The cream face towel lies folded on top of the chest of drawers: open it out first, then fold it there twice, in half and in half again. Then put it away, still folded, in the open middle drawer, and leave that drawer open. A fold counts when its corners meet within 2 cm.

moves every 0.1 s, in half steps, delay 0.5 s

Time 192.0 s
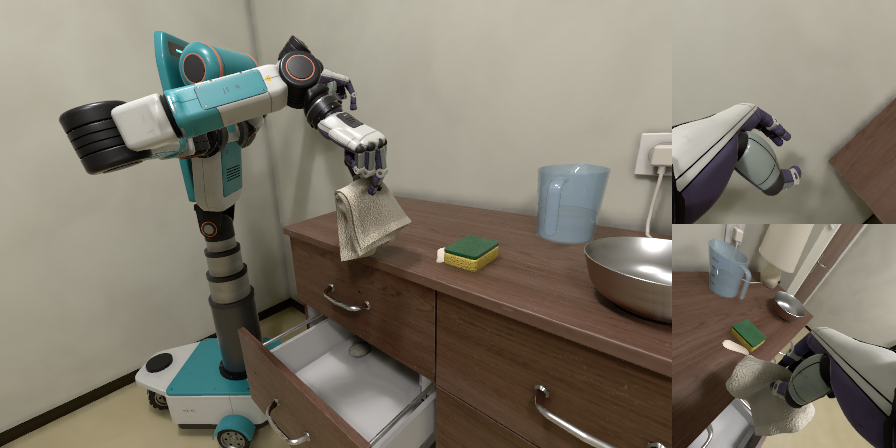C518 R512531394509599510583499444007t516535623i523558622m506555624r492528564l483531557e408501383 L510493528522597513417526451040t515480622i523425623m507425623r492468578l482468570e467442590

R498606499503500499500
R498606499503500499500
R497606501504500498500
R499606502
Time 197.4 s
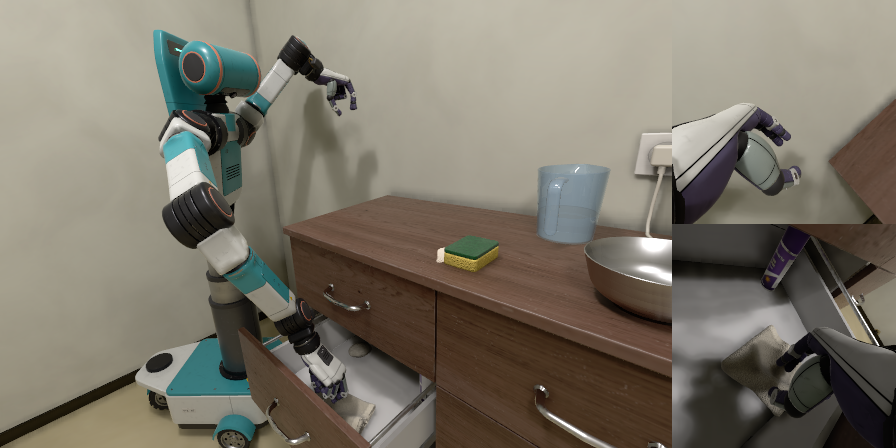C518 R483661413479598504591521465032t515524622i523572624m506572623r491531576l483531566e434538397 L510493528522597513417526451040t515480622i523425623m507425623r492468578l482468570e467441590

R495396494513510499500
R495396494513510499500
R496394492513510499500
R497394491510510500500
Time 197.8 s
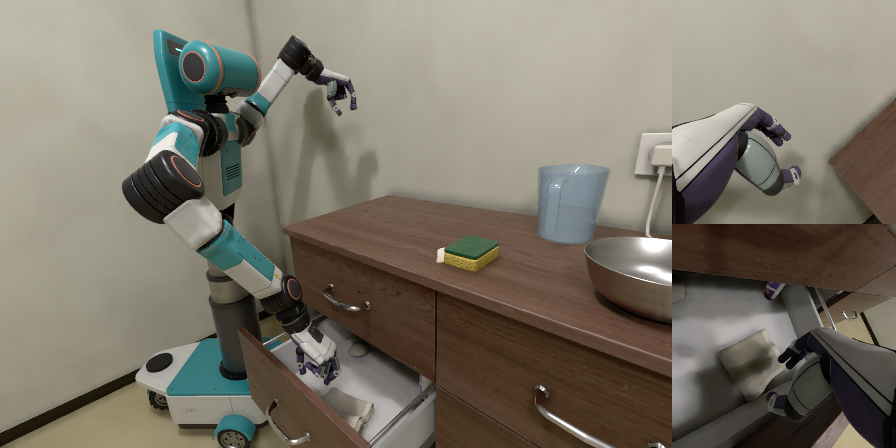C518 R477640408476597502594524478046t515517622i523578623m506578623r491532578l482532570e426523388 L510493527522597513417526451040t515480622i523425623m507425623r492468578l482468570e467441590

R495396489
R495396489
R496396488
R497396486e447494507
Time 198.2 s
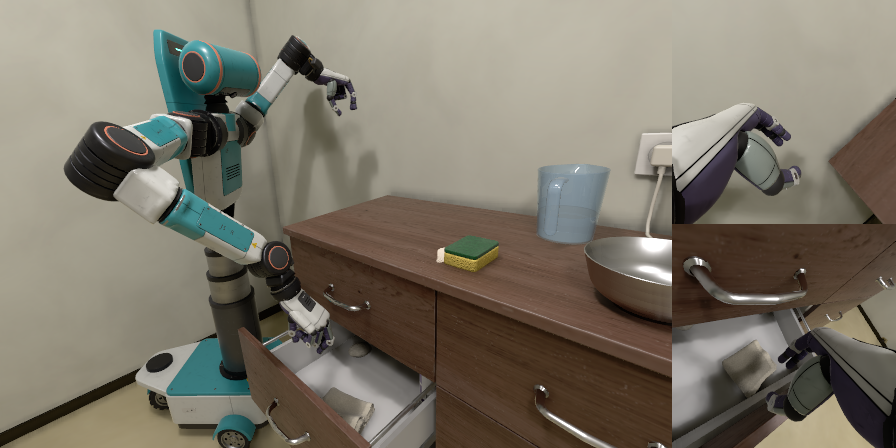C518 R476619407477597512593525474046t515517622i523578623m506578623r491532578l482532570e410510383 L510493528522597513417526451040t515480622i523425623m507425623r492468578l482468570e467441590

R499396487e455498508
R499396487499500502500e468500507
R497396486
R496404488
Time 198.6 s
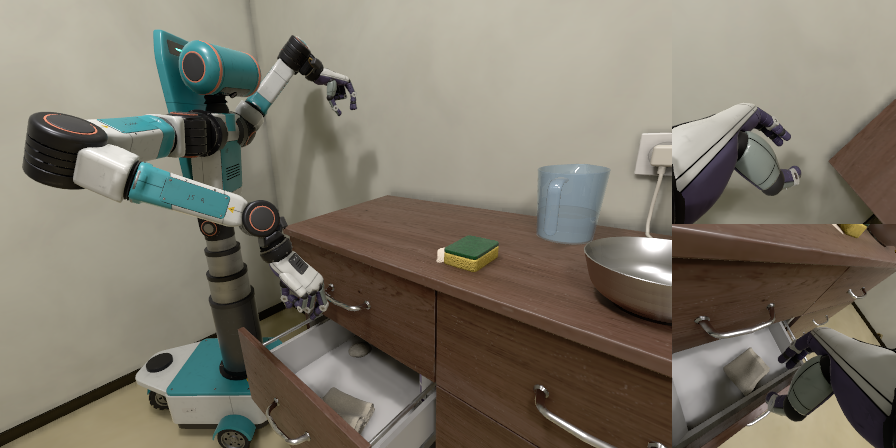C518 R475593405479596517592526471046t515517622i523578623m506578623r491532578l482532570e393504383 L510493528522597513417526451040t515480622i523425623m507425623r492468578l482468570e467441590

R497440493
hold
hold
hold
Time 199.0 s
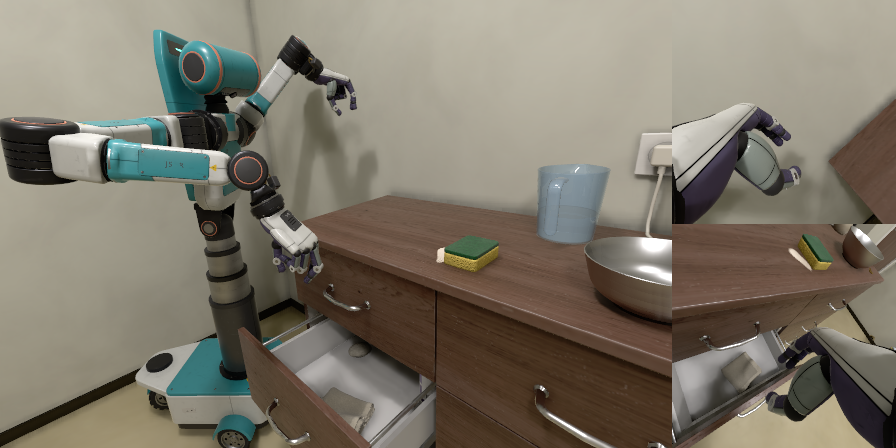C518 R475570402478596516592526471046t515517622i523578623m506578623r491532578l482532570e383503385 L510493528522597513417526451040t515480622i523425623m507425623r492468578l482468570e467441590

R500500500
hold
hold
hold
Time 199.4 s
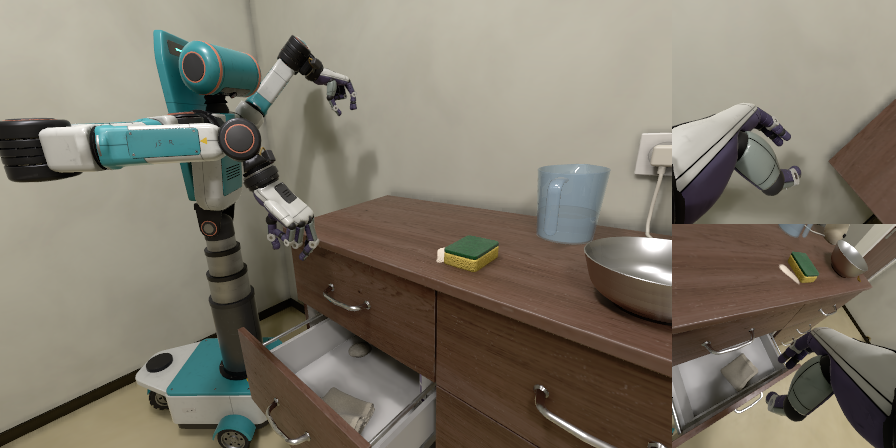C518 R474559401478596516592526471046t515517622i523578623m506578623r491532578l482532570e381503386 L510493528522597513417526451040t515480622i523425623m507425623r492468578l482468570e467441590

R503498502
hold
hold
hold
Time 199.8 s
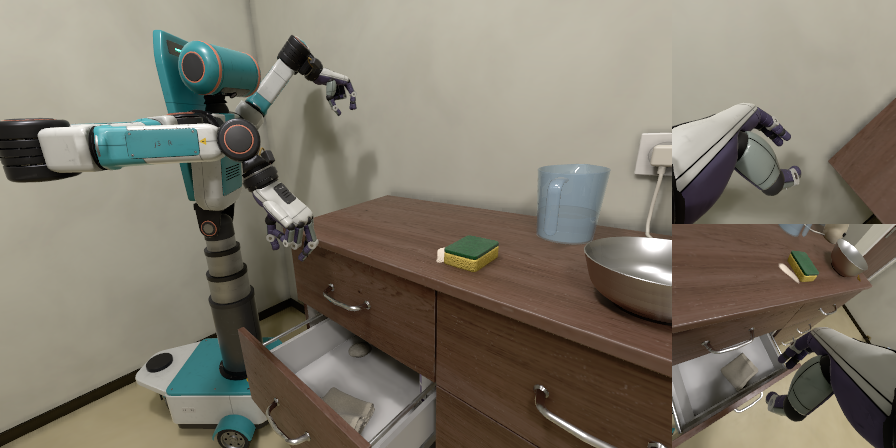C518 R474560401478596516592526471046t515517622i523578623m506578623r491532578l482532570e380503386 L510493527522597513417526451040t515480622i523425623m507425623r492468578l482468570e467441590

hold
hold
hold
hold
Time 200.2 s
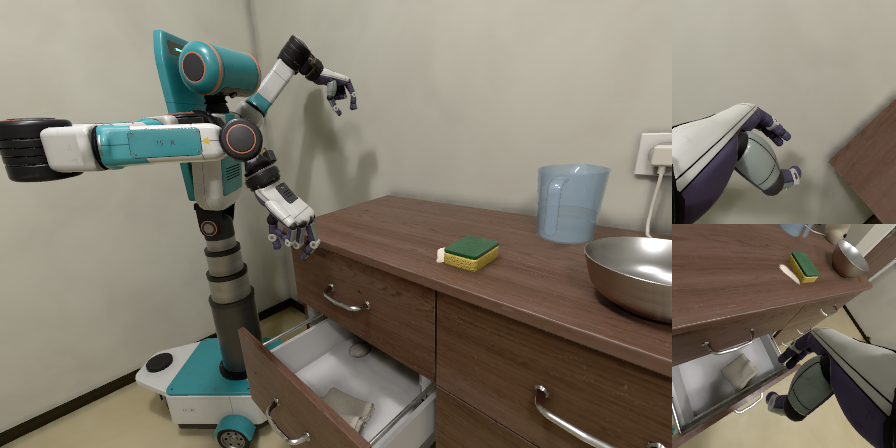C518 R475559401478596516592526471046t515517622i523578623m506578623r491532578l482532570e381503386 L510493528522597513417526451040t515480622i523425623m507425623r492468578l482468570e467441590

hold
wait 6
R496498499 L496498499
hold
hold
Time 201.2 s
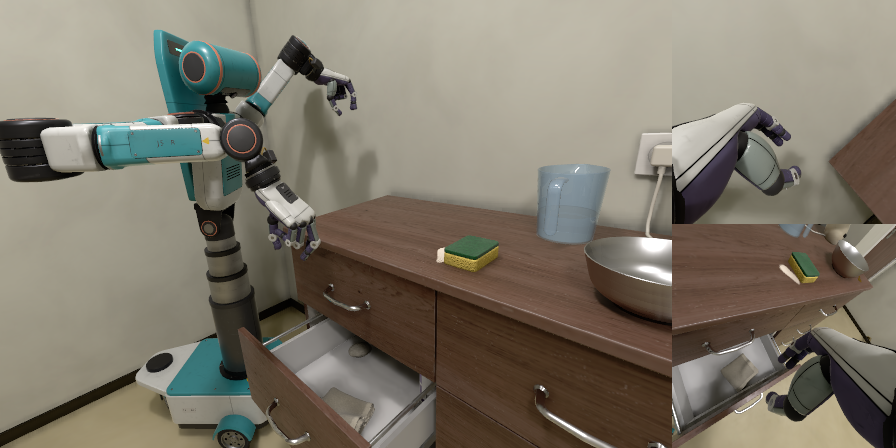C518 R475559401478596516592526471046t515517622i523578623m506578623r491532578l482532570e381503386 L510493528522597513417526451040t515480622i523425623m507425623r492468578l482468570e467441590

L501500498
hold
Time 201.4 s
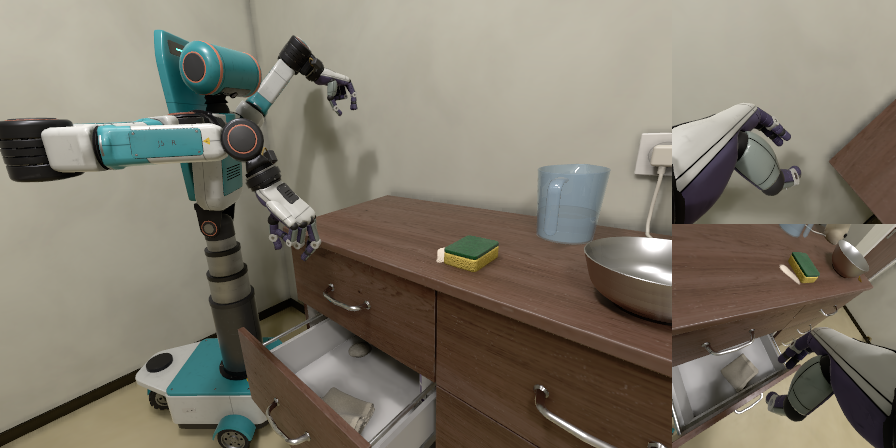C518 R475560401478596516592526471046t515517622i523578623m506578623r491532578l482532570e381503386 L511493528522597513417526451040t515480622i523425623m507425623r492468578l482468570e467441590

hold
hold
R499500502500498500500
done
